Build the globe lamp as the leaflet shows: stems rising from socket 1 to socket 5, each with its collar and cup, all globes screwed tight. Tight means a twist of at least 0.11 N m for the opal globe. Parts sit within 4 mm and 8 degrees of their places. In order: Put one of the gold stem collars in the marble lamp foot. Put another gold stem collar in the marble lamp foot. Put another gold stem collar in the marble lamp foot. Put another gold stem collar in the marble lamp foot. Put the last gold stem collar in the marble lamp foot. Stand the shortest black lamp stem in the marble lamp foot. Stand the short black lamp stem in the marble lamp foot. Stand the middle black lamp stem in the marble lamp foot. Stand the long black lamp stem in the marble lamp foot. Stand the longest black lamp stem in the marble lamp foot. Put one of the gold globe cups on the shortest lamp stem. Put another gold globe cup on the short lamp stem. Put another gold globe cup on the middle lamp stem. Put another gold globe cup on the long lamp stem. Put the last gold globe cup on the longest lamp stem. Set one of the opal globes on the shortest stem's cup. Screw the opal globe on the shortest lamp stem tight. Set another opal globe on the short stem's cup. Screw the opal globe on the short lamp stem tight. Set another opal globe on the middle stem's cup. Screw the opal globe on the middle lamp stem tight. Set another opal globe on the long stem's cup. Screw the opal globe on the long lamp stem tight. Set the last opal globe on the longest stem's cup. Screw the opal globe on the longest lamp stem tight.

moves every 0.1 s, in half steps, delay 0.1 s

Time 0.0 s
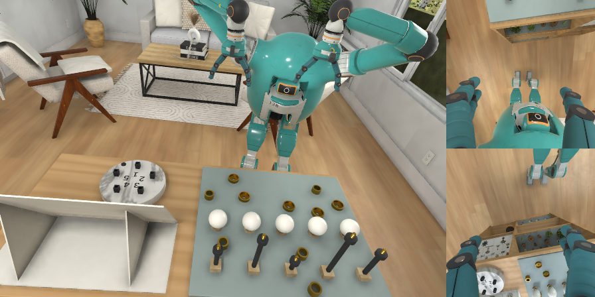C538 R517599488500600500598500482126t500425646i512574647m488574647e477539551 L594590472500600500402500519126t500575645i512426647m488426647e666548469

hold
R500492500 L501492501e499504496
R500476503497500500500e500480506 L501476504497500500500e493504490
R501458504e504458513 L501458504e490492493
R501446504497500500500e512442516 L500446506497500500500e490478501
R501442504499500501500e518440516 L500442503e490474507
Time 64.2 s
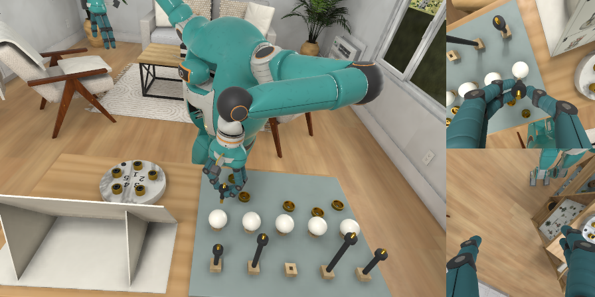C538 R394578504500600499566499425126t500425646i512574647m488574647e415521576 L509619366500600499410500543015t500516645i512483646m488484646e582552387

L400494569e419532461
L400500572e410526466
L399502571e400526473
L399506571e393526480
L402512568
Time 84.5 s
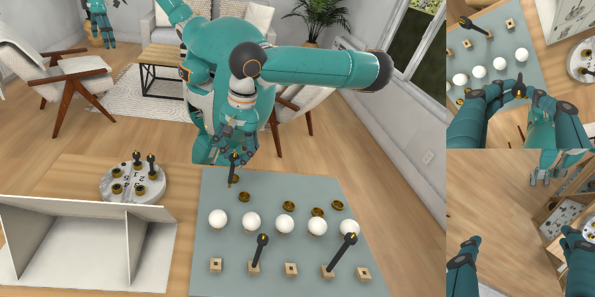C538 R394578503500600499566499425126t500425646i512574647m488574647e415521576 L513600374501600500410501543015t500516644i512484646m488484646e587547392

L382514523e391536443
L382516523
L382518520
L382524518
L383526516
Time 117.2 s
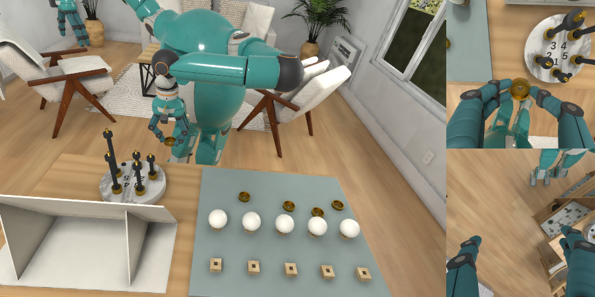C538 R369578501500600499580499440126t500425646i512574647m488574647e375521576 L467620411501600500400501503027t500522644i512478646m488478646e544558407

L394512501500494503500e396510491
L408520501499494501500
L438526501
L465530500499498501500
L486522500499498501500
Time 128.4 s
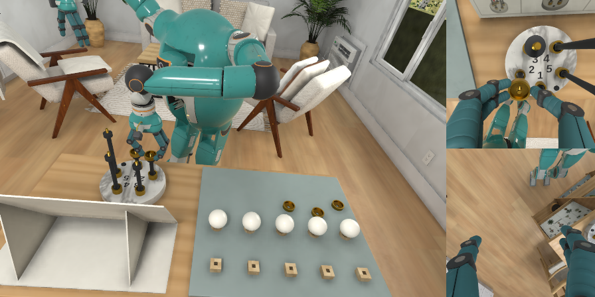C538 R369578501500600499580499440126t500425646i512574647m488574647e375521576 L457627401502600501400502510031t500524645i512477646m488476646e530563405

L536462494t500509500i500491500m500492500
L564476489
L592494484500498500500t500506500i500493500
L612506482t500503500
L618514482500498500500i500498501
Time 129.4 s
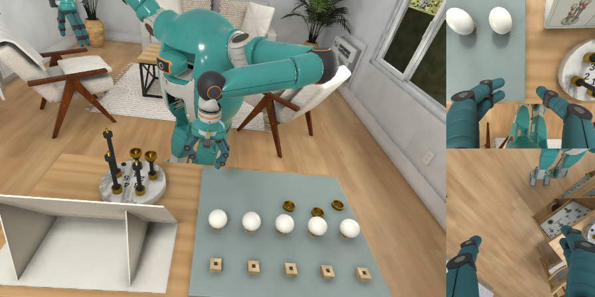C538 R369578501500600499580499440126t500425646i512574647m488574647e375521576 L503625394501600500400501508052t500534645i512466647m488466647e571555420

L618522482
L618522482
L615524482500498500500
L617526481
L615530482
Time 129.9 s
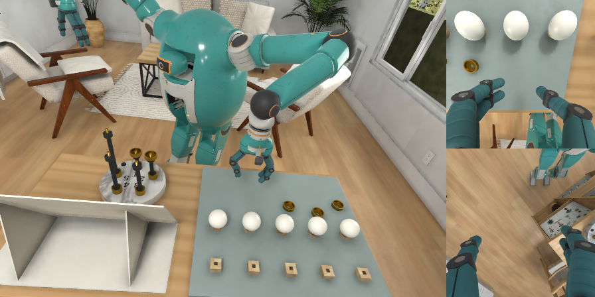C538 R369578501500600499580499440126t500425646i512574647m488574647e375521576 L536631389501600500400501507052t500534645i512466647m488466647e586547437

L614536484499498501500e517492530
L600546483
L583552486
L554554493
L527546497
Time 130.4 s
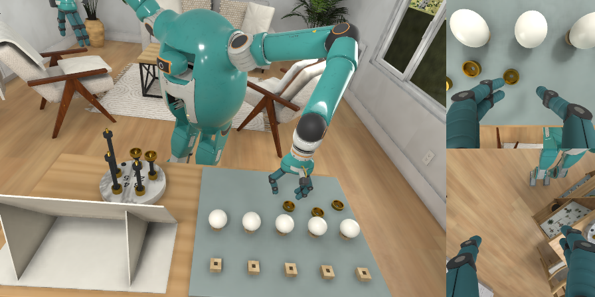C538 R369578501500600499580499440126t500425646i512574647m488574647e375521576 L562641385499600500400499506052t500534645i512466647m488466647e590545443

L510526499
hold
hold
L499512499
L497524497
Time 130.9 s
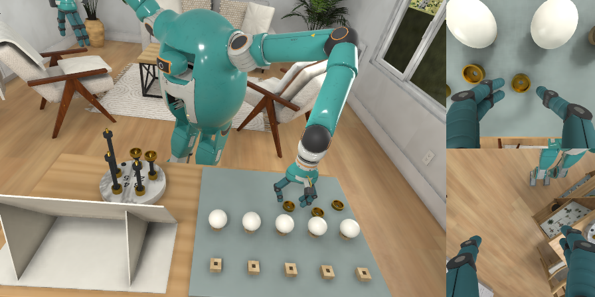C538 R369578501500600499580499440126t500425646i512574647m488574647e375521576 L568649385500600500400500506052t500534645i512466647m488466647e589546441

L497526497
L499520499
L500512500499500499500
hold
hold
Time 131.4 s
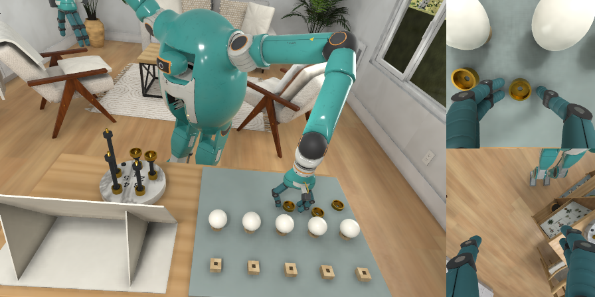C538 R369578501500600499580499440126t500425646i512574647m488574647e375521576 L568654384500600500400500506052t500534645i512466647m488466647e588548438

hold
Lt500492501i500509500m500509500
L499500501500502500500t500489501i500512500m500512500
Lt500489501i500513500m500512500
L500500500500498500500t500498500i500502500m500502500
Lt500490497i500508498m500507498
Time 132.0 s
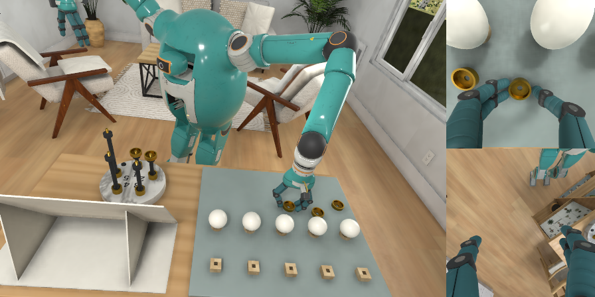C538 R369578501500600499580499440126t500425646i512574647m488574647e375521576 L567654384501600500400501507036t500527646i512474647m488473647e588548438

L501502499t500482494i500513496m500512496
Lt500477491i500518494m500517494
L500496500t500482493i500516495m500514496
L496476501t500486495i500514496m500511497
L486454500500502500500
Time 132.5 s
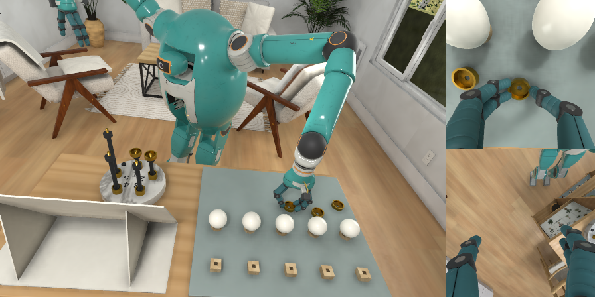C538 R369578501500600499580499440126t500425646i512574647m488574647e375521576 L568654384501600500400501506028t500522645i512477647m488478646e588548438

L458442499500506500500
L428440499501510501500
L405444501501510501500
L391450501500512500500
L385456501500512500500
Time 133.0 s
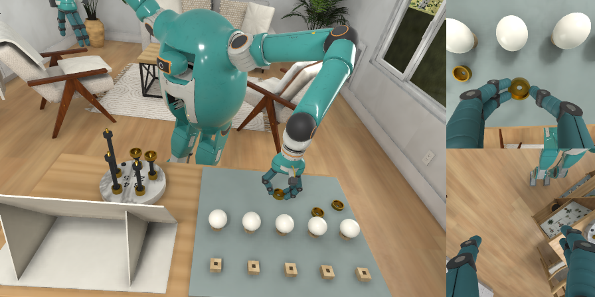C538 R369578501500600499580499440126t500425646i512574647m488574647e375521576 L553639384500600500401500512028t500522645i512477647m488478646e588546440

L383460501500512500500
L381462499500512500500
L383464501501512501500
L383464501501512501500e442520442
L383462501500512500500e430516440
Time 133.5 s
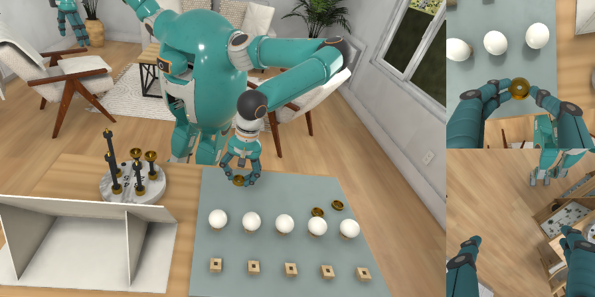C538 R369578501500600499580499440126t500425646i512574647m488574647e375521576 L521628384500600499403500523028t500522645i512477647m488478646e579552427

L384462499500512500500e425514444
L384466502501512501500
L383462501501512501500
L384464502500514500500
L384466502500514500500
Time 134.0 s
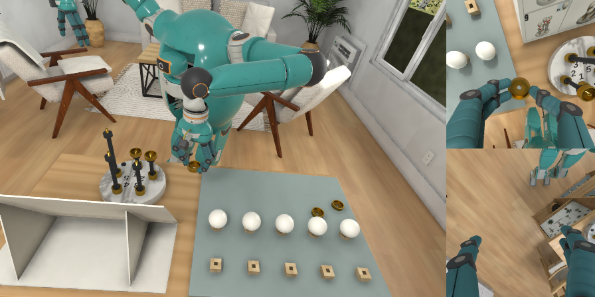C538 R369578501500600499580499440126t500425646i512574647m488574647e375522576 L488618384500600500406500535028t500522645i512477647m488478646e557556412

L383468501500512500500
L391476501499510501500
L402486501499510501500
L429502501500508500500
L455514501500506500500
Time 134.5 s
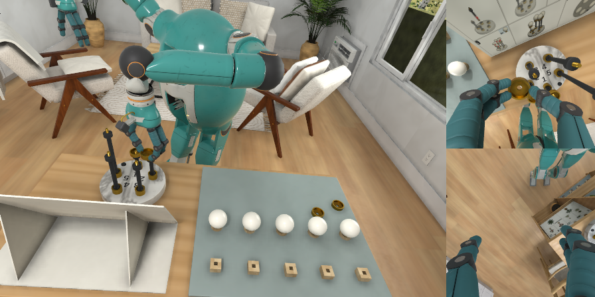C538 R369578501500600499580499440126t500425646i512574647m488574647e375521576 L457611384500600500411500545028t500522645i512477647m488478646e529557405

L480512499
L494504500
hold
hold
L501502499
L500506500
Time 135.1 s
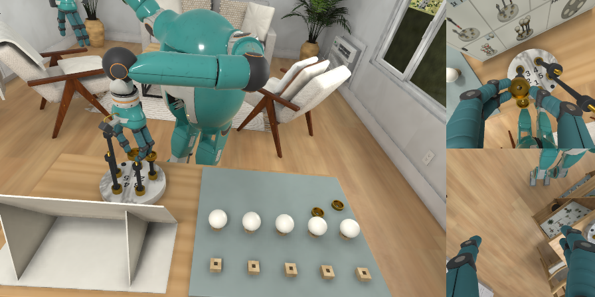C538 R369578501500600499580499440126t500425646i512574647m488574647e375522576 L451613384500600500412500547028t500522645i512477647m488478646e523559405

L501508501497500500500
L503510503
L501512504497500500500
L500512503
L501510501499500499500
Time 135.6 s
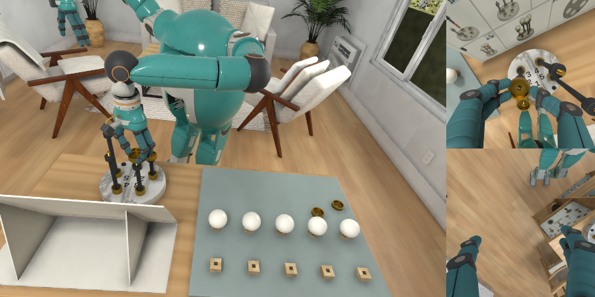C538 R369578501500600499580499440126t500425646i512574647m488574647e375522576 L451615385500600498412501547028t500522645i512477647m488478646e523560405

L500510500
L500512500
L500512500e501498501
L500510500
L500508500
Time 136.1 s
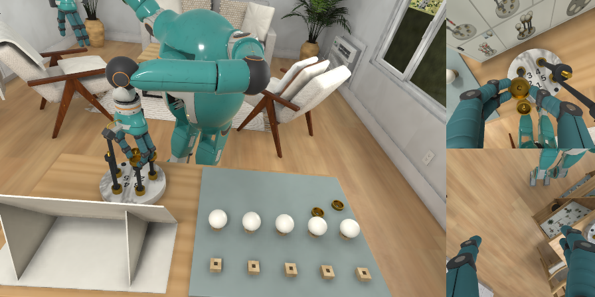C538 R369578501500600499580499440126t500425646i512574647m488574647e375521576 L452618385501600498412502547028t500522645i512477647m488478646e523560405

L500512500
L500510500
L500510500
hold
Lt500485495i500516495m500512497
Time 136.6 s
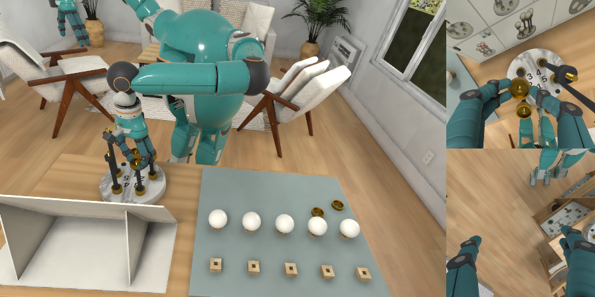C538 R369578501500600499580499440126t500425646i512574647m488574647e375521576 L452621385501600497412502547028t500522645i512477647m488478646e523561405

L500504500t500483494i500517494m500513496
Lt500481493i500519494m500515496
Lt500485494i500515495m500512496
L500502500t500495499i500505499m500504499
Lt500501500i500499500m500499500
L500498500t500502500i500497500m500497500
L500494500t500503500i500496500m500496500
L503476500t500504500i500496500m500496500
L511460500t500510500i500491500m500490500
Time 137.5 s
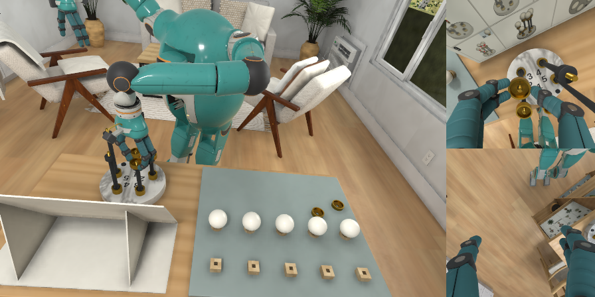C538 R369578501500600499580499440126t500425646i512574647m488574647e375521576 L452620385501600498412502547033t500525645i512474647m488476646e523561405

L537464501500498500500
L562480499
L591498497500496500500i500498500
L611510495
L618518494501496501500
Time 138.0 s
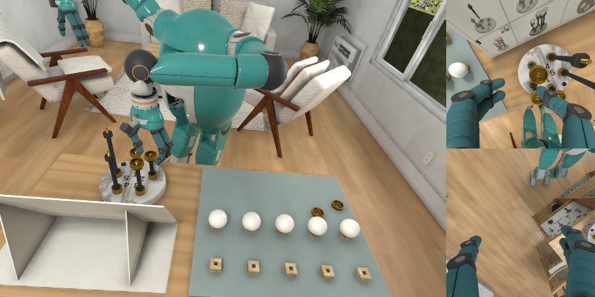C538 R369578501500600499580499440126t500425646i512574647m488574647e375521576 L462613385501600497411502546051t500534645i512466647m488467646e537557406

L618524494503496500500
L613528495501496499500
L613528495501496499500
L616528495501496499500
L618528494500496500500
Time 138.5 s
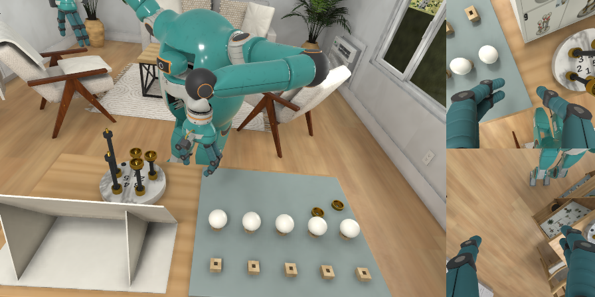C538 R369578501500600499580499440126t500425646i512574647m488574647e375521576 L497620384500600498409501542052t500535645i512466647m488466646e564556416

L616528495500496500500
L616528495501496499500
L616530495501496499500
L615528494500496500500
L616528495500496500500
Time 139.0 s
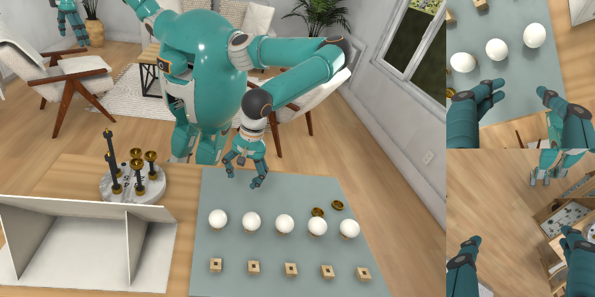C538 R369578501500600499580499440126t500425646i512574647m488574647e375521576 L530628382501600499408501539052t500535645i512466647m488466646e582550431

L618528494500496500500
L615528494501496501500
L613530495500494500500e516492529
L615532496e514498520
L612532496500496500500
